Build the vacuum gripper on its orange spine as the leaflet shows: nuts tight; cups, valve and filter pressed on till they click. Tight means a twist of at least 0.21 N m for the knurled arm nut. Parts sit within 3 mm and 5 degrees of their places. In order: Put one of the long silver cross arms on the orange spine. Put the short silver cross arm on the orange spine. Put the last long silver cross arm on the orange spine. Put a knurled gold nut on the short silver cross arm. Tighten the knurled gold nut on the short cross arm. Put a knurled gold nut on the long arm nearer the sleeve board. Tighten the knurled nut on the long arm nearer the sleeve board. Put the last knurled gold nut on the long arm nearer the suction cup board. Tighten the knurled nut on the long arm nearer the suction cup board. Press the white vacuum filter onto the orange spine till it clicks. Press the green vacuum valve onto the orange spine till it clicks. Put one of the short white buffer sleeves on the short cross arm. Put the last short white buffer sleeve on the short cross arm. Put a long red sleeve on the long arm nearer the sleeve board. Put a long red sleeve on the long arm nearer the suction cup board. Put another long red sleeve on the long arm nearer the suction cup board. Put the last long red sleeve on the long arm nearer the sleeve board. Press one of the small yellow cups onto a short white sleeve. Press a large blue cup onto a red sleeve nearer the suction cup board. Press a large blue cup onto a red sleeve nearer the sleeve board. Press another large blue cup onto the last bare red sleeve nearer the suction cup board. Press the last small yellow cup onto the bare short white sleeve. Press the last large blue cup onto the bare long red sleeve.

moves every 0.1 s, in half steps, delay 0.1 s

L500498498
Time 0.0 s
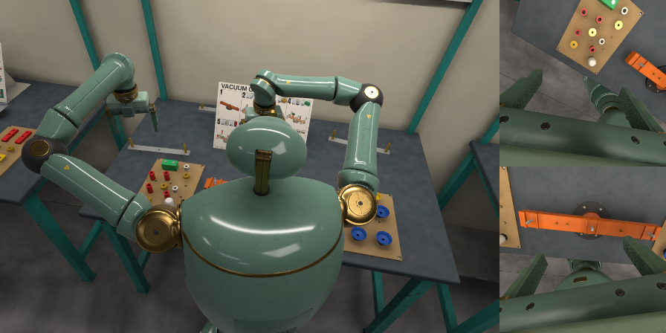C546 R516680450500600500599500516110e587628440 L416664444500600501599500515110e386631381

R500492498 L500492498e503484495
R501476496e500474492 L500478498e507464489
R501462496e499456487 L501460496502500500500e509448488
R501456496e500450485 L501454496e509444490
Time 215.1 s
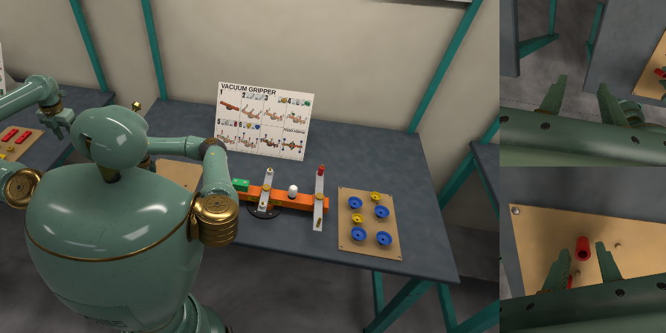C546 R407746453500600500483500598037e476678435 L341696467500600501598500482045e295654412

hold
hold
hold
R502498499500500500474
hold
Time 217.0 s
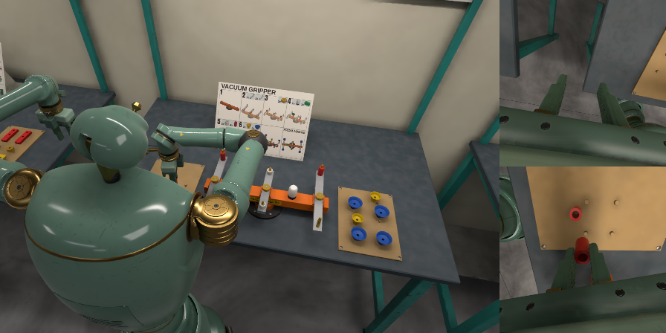C546 R438726445499600501495499600020e508668434 L341696467500600501598500482045e295654412

R598468474498512500500
R598466474498510500500
R598466474499510498500
R596468473499510498500
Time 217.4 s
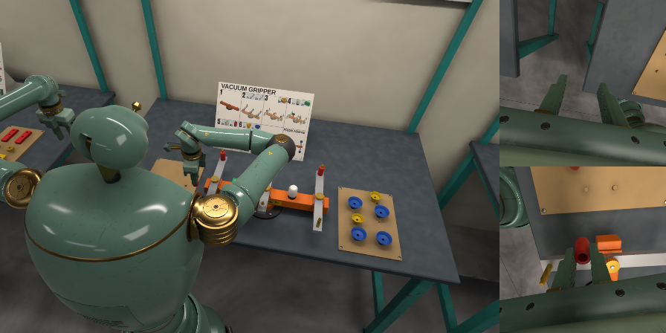C546 R459719439499600500503500600020e528663425 L341696467500600501598500482045e295654412

R595468475499510498500
R598466474498510500500
R598466474498510500500
R596468473499510498500
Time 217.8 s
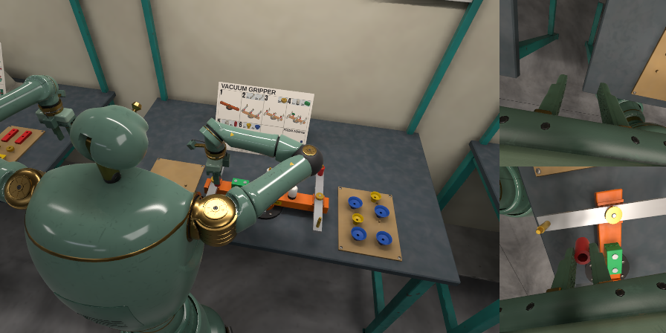C546 R480712434499600500510500599020e546659409 L341696467500600501598500482045e295654412

R593470474499512498500
R584478478500510500500
R562494483500506500500
R538508489499504498500
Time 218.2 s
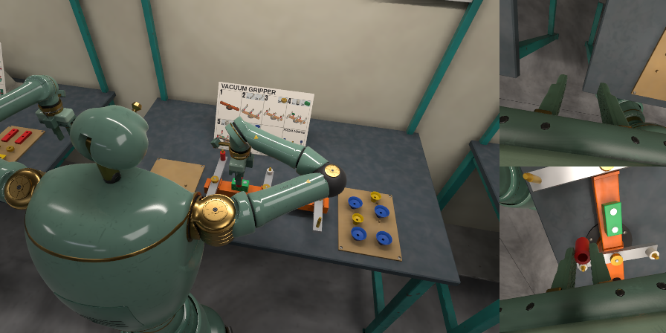C546 R499706429499600501517500598020e558657389 L341696467500600501598500482045e295654412

R518508494
hold
R500500500
R500500500
hold
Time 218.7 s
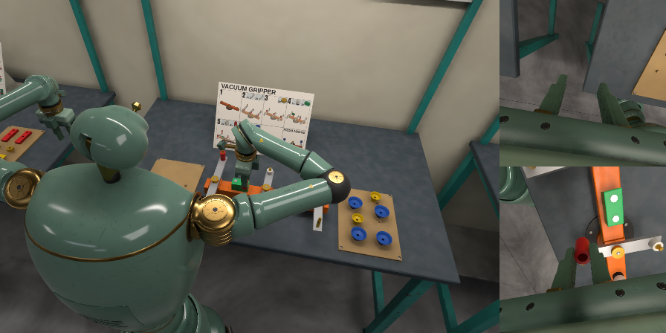C546 R502708428500600500519500598020e559657384 L341696467500600501598500482045e295654412

hold
B499497500
B495489500
B491479499
B487471497
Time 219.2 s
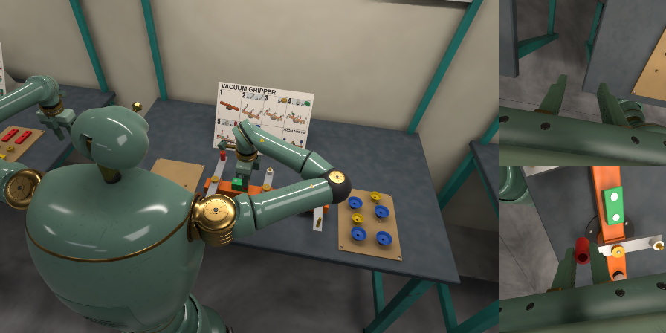C546 R503708427501600499519500598020e561657383 L342697467501600501598499482045e297654410

B485466496
B485466497
B486469498
B489477498
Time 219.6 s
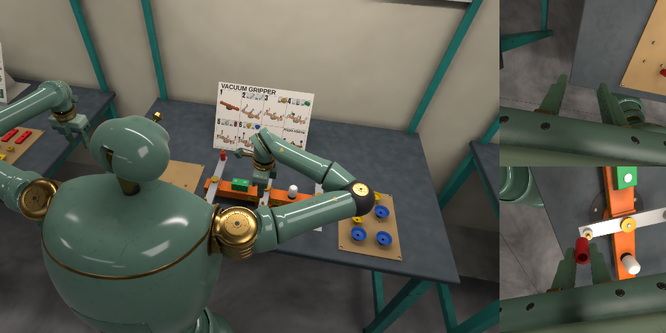C546 R517708418500600500519500598020e574657373 L357696458500600501598500481045e310653403

B494487499
hold
hold
hold
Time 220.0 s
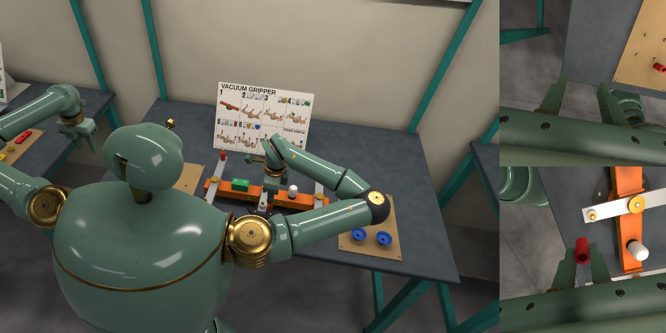C546 R524708413500600500520500598020e580657369 L363696454500600501598500480045e316653400

hold
hold
hold
hold
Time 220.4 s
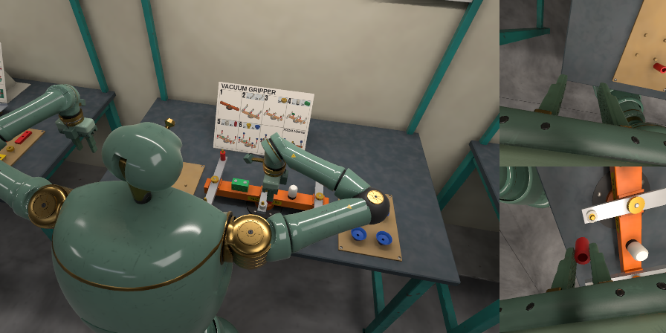C546 R523708413500600500520500598020e580657369 L363696454500600501598500480045e316653400

hold
hold
R527498490500502500500
R556496483500506500500
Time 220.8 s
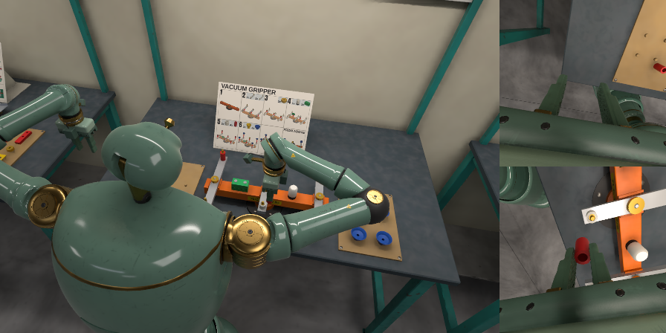C546 R523708414500600500520500598020e580657369 L363696455500600501598500480045e316654400

R581494475500510500500
R594494473500510500500
R600496472500510498500
R598498472500512498500
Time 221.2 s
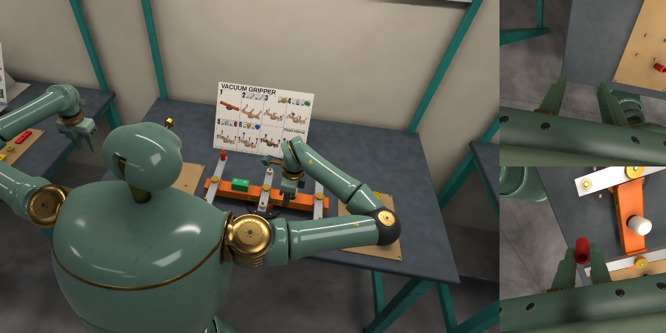C546 R539707409499600500525500597020e583659352 L363696455500600501598500480045e316654400

R594500473499512498500
R589504475499510498500
R567510482
R540514488500504498500
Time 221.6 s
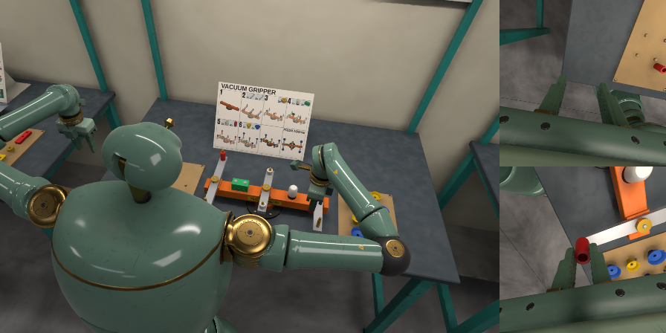C546 R559707404500600500533500594020e583662336 L362696455500600501598500480045e316654400

R518510494
hold
hold
hold
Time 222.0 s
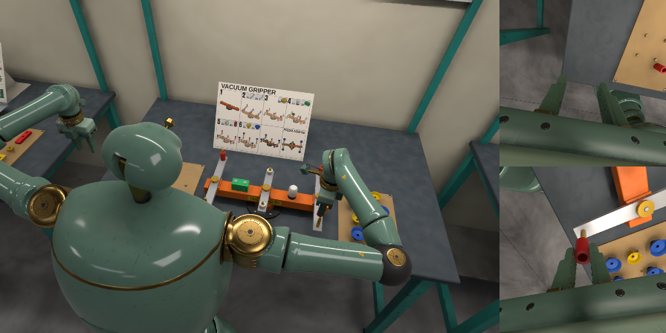C546 R565709402500600500535500594020e583662332 L362696455500600501598500480045e316654400

R504508499
R509520498499500498500
R507526498
R500528500
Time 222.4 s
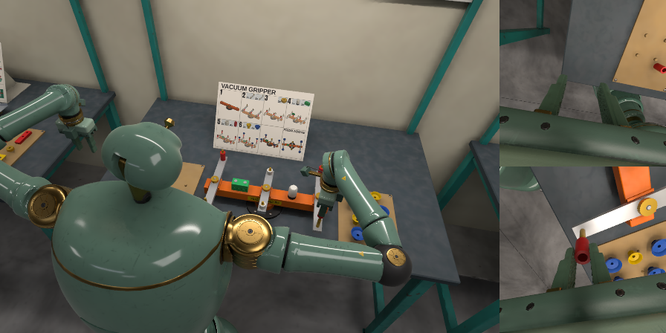C546 R566712402501600499535500594020e583662332 L363696455500600501598500480045e316653400

R498528500
R500522500
R500512498
R500508498
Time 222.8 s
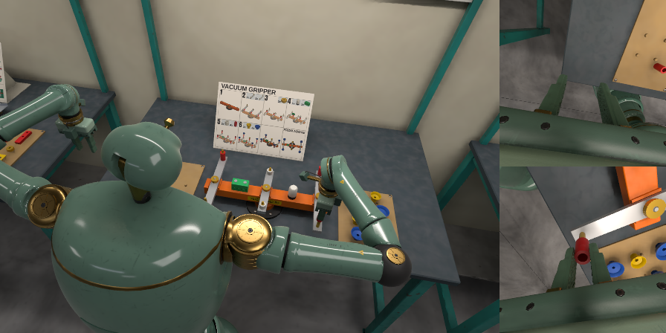C546 R566717402502600499535500594020e583663332 L362696455500600501598500480045e316653400

hold
hold
R500502500
R500498500
R502496499
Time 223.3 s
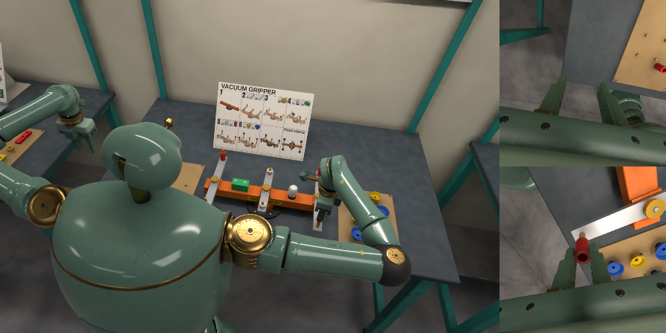C546 R566717402502600499535500594020e583663332 L362696455500600501598500480045e316654400

R502498499
R500504500
R498510500
hold
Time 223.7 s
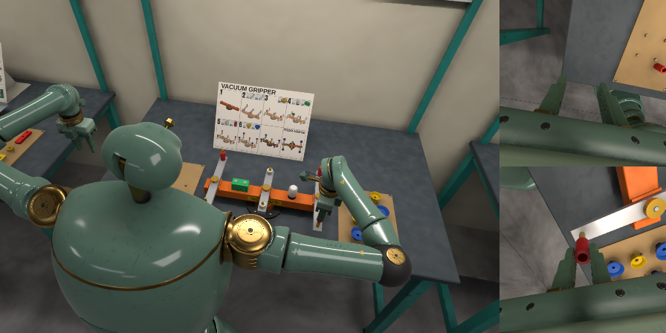C546 R566717402501600499535500594020e583663332 L362696455500600501598500480045e316654400

hold
hold
hold
R502500500
hold
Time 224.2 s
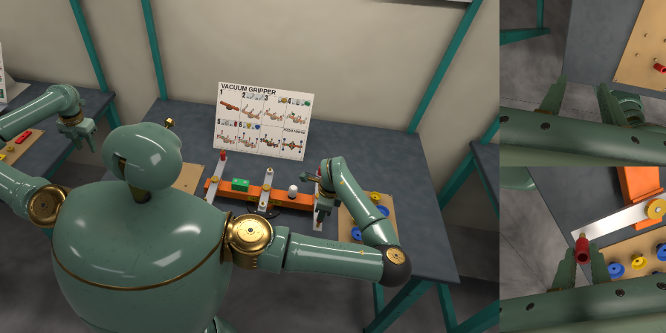C546 R566718402501600499535500594020e583663332 L362696455500600501598500480045e316654400

hold
hold
R500514498
R500530498
R500536500
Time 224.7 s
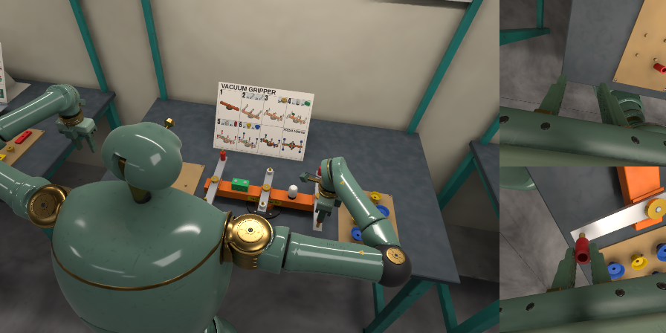C546 R566719402501600499535500594020e583663332 L362696455500600501598500480045e316653400

R500534500
R502524500
R502514499
hold
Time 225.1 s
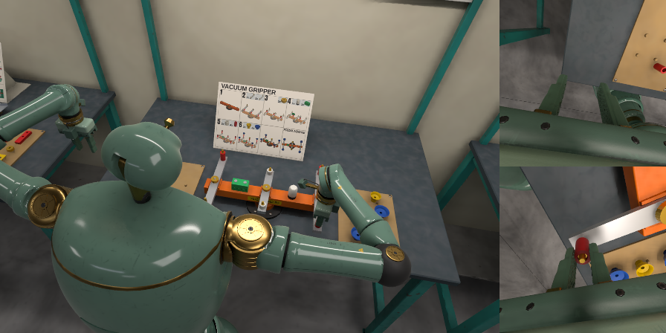C546 R566726402501600499535500594020e583663332 L362696455500600501598500480045e316654400

hold
hold
R502500500500500500517
hold
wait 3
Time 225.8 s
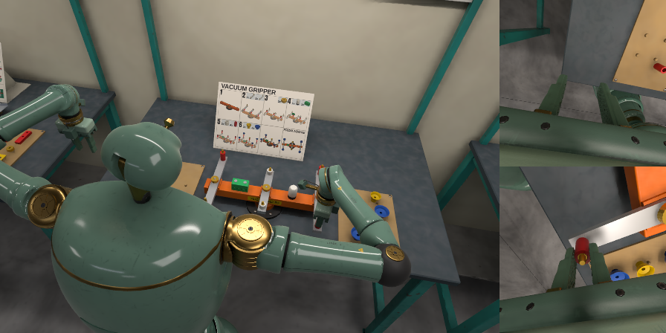C546 R566727402501600499535500594022e583663332 L362696455500600501598500480045e316654400

hold
hold
hold
R491470502
R478442505500498500500
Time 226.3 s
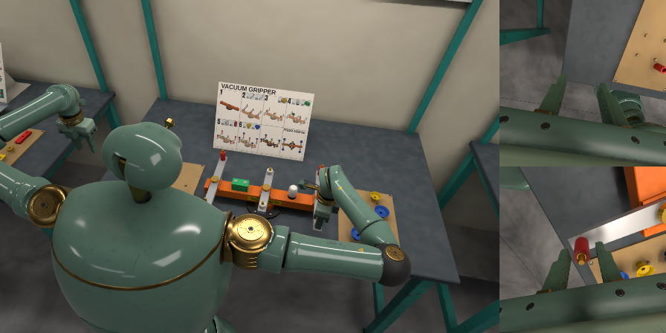C546 R566726402501600499535500594037e583663332 L363696455500600501598500480045e316654400

R451434514500494500500
R424442522500492500500
R406460529500490500500
R397480531500488500500e502484589
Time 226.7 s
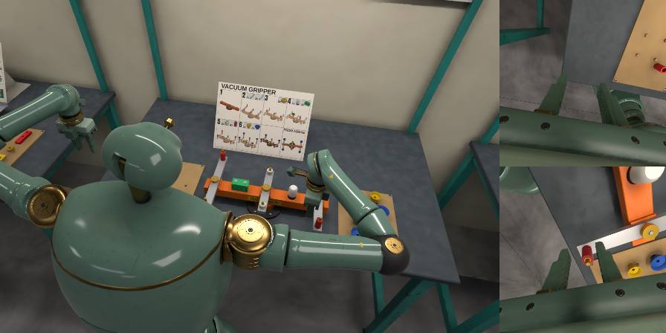C546 R554713406502600500531500595037e583662338 L362696455500600501598500480045e316653400

R393492530500488502500e496482596
R393498530500488502500e488484602
R395502531500488502500e478490608
R393502532500490502500e469492612
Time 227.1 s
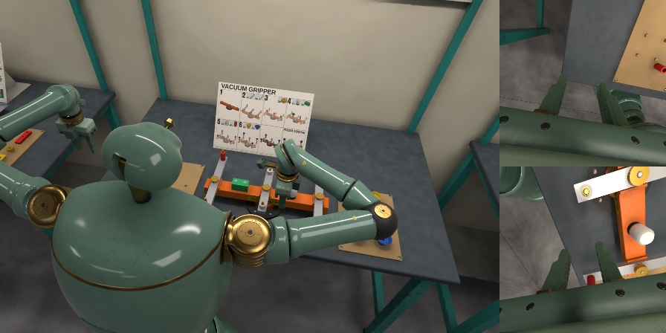C546 R531711412502600500522500598037e582659359 L362696455500600501598500480045e316654400

R393504532501490502500e456494613
R393504530501488502500
R393504530500488502500
R394504533500488502500
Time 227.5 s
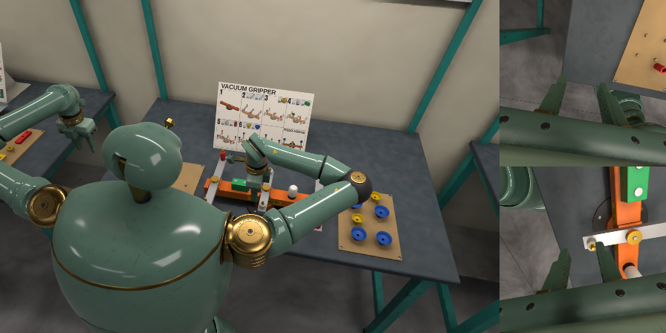C546 R508712419502600500514500599037e573657383 L362696455500600501598500480045e316653400

R392504534501488502500
R393502530501488502500
R393502530501488502500
R393504532501490502500
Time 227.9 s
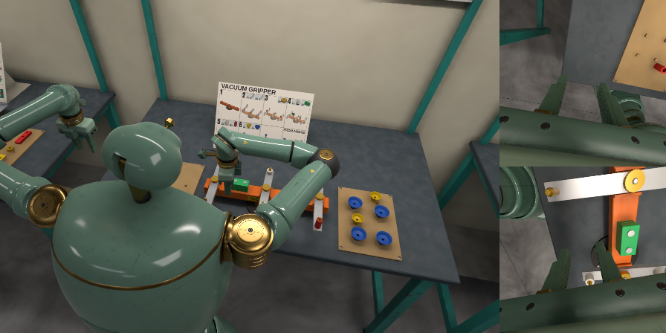C546 R485713426502600500505500600037e557658404 L362696455500600501598500480045e316653400

R393504532501490502500
R394504533501488502500
R394504533501488502500
R393504532501488502500
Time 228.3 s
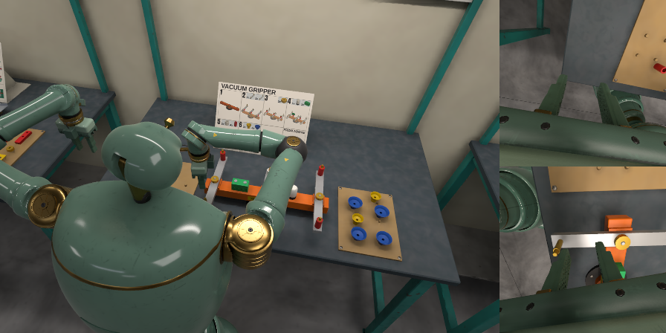C546 R463714433501600500497500600037e536659417 L362696455500600501598500480045e316653400

R393510532501488502500
R397520531501488502500
R401538530501490502500
R412554527501492502500
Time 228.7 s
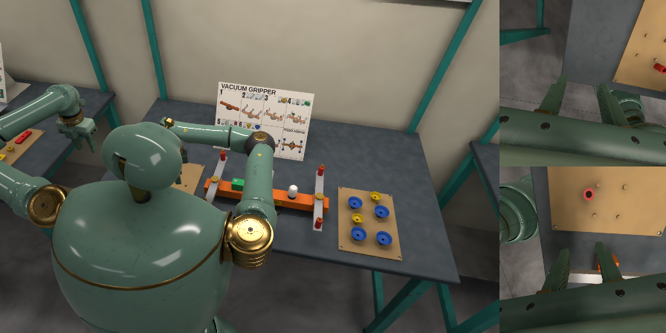C546 R440717440501600500488500599037e513659423 L362696455500600501598500480045e316653400

R432572522501492502500
R453584515
R477570509502498500500
R491550504502498500500
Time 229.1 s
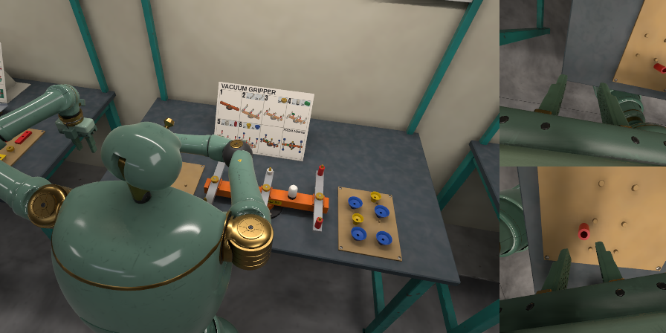C546 R426732444500600499484501599037e496668423 L362696455500600501598500480045e316653400

R498526501
R500508500
R502502500
hold
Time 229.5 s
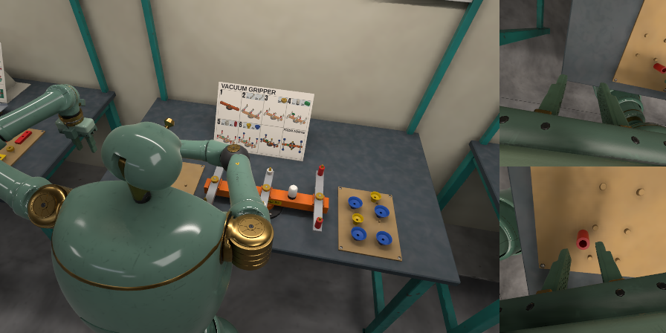C546 R426737444500600500483500599037e494672422 L362696455500600501598500480045e316653400

hold
hold
R500524500
R500546500
R498548500
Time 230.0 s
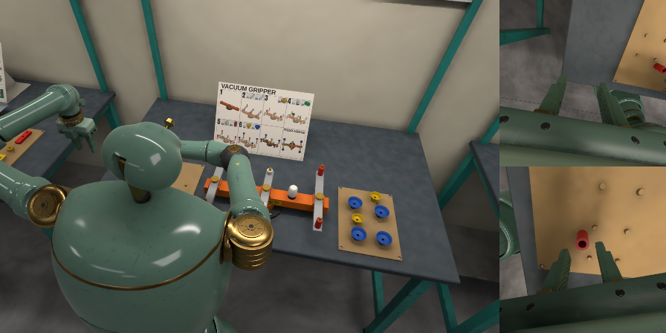C546 R426739444500600500483500599037e494674422 L362696455500600501598500480045e316653400

R500534500
R500516498
hold
hold
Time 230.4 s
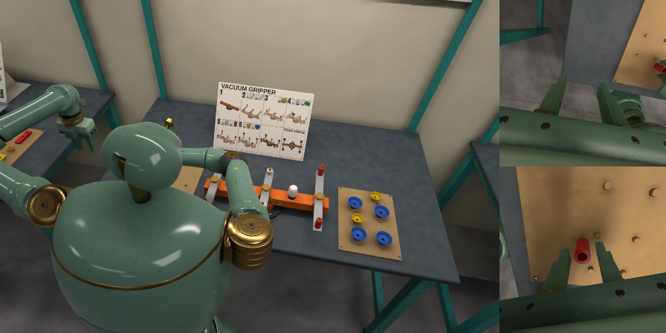C546 R426747444500600500483500599037e493678421 L362696455500600501598500480045e316654400

R500498500500500500474
hold
hold
hold
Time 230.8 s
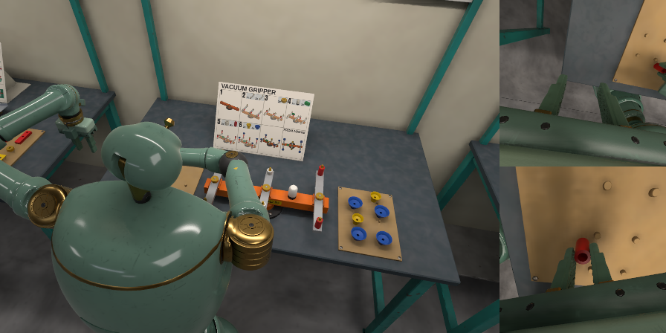C546 R426747444500600500483500599021e493678421 L362696455500600501598500480045e316653400

R500500498
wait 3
R507474496
R517446490
R535430478
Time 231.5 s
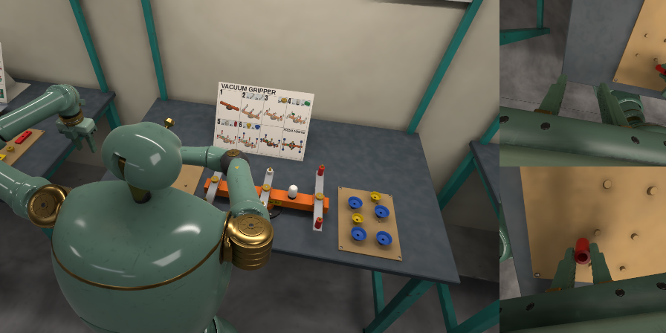C546 R427743444500600500483500599021e494677421 L362696455500600501598500480045e316654400

R549428469
R561430462
R566434459
R569438458
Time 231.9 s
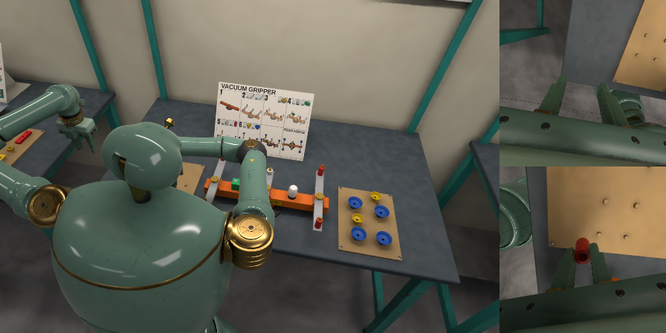C546 R438728437500600501483499599021e507668423 L362696455500600501598500480045e316654400

R569440456498500500500
R572444454
R572446454
R571450456
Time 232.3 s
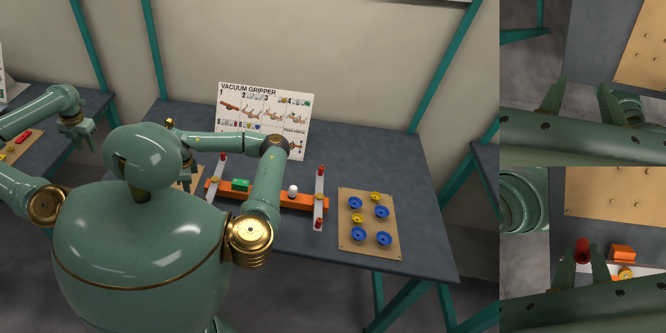C546 R453716428499600501483499599021e524660421 L362696455500600501598500480045e316654400

R564460459
R549476469
R530492479
R513498491
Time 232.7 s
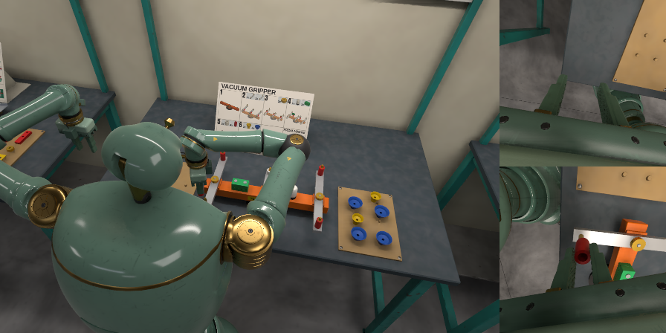C546 R465709420500600500483500599021e537655416 L363696455500600501598500480045e316654400

R503500497
hold
hold
R508510500
R514520502
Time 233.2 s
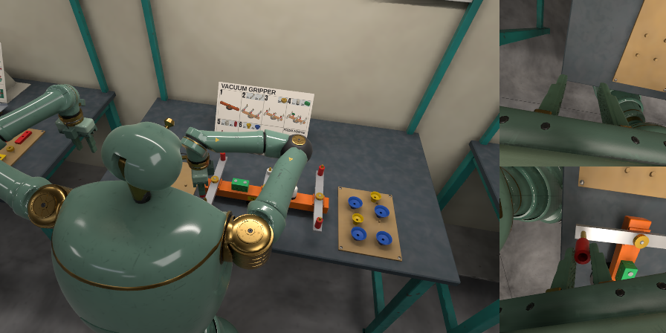C546 R466709420500600500483500599021e539656415 L362696455500600501598500480045e316653400

R510526501
R504528499
R500526498
R499524498
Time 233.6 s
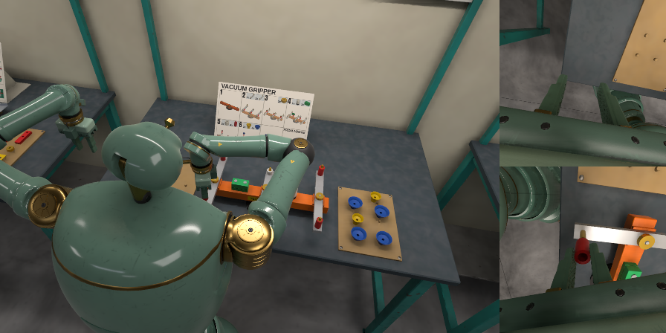C546 R468714420500600500483500599021e540659415 L363696455500600501598500480045e316653400

R500514498
hold
hold
R500514500
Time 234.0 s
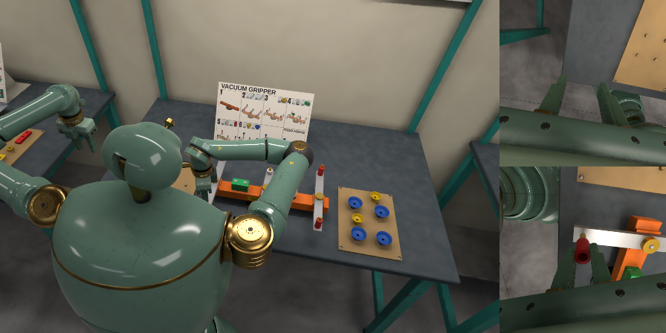C546 R468718420500600500483500599021e541661415 L362696455500600501598500480045e316653400

R500530500
R500536498
R500534498
R500524498
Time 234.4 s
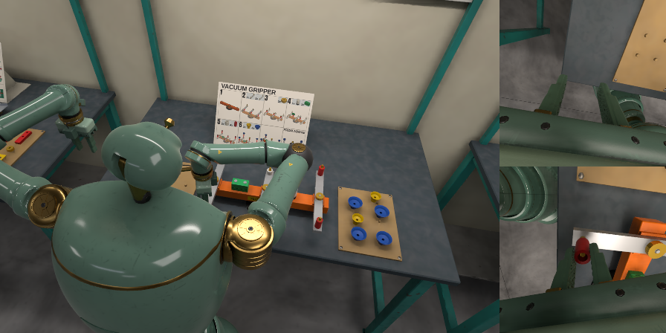C546 R468723420500600500483500599021e540664415 L362696455500600501598500480045e316654400

R500514500
hold
hold
R500500498500500500516
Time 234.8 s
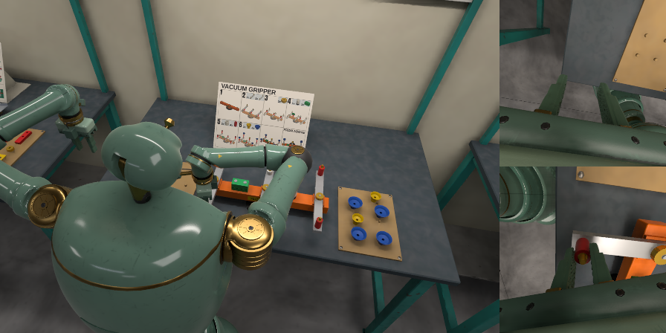C546 R468726420500600500483500599021e540666415 L362696455500600501598500480045e316653400

hold
hold
R500500500
hold
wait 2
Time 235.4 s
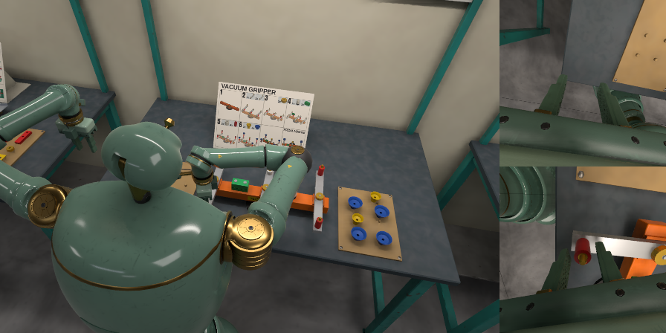C546 R468727420500600500483500599037e540666415 L362696455500600501598500480045e316653400

R509470498500502500500
R523442500500506500500
R552438499500512500500
R583448499500516500500
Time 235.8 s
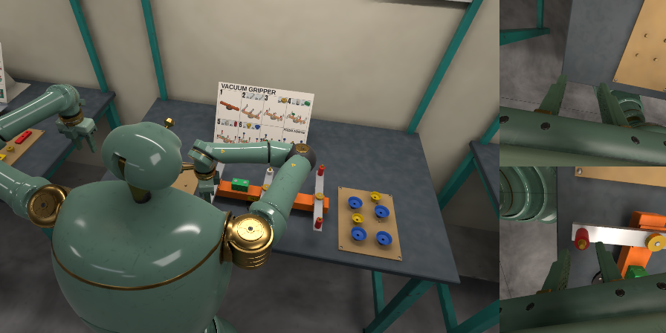C546 R471719420500600500486500599037e543663414 L362696455500600501598500480045e316653400

R601466499500520500500
R608486499498524500520
R612500500499524498500
R612506500500524498500
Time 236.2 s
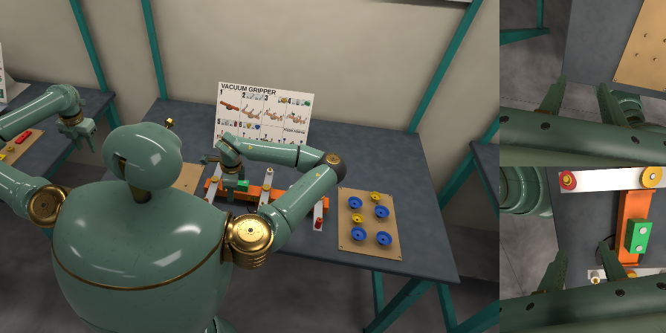C546 R493713420499600499502501600057e561658400 L363696455500600501598500480045e316654400

R614510500500524498500
R614512498499524498500
R614512498499524498500
R610510499500524498500
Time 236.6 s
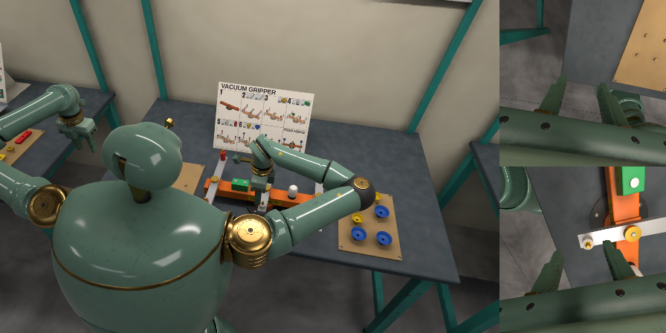C546 R517715420499600500520501598057e575660380 L363696455500600501598500480045e316654400

R612510500500524498500
R614512498500524498500
R612512500500524500500
R612512500498524500500
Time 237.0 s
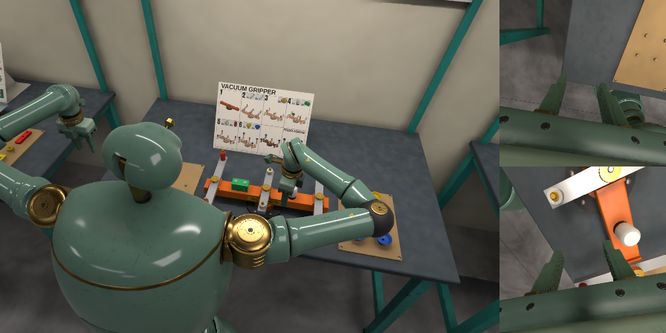C546 R544718420499600500539501592057e583662358 L363696455500600501598500480045e316654400

R614512500499524498500
R612512500500524498500
R614510498500524498500
R614510498500524498500
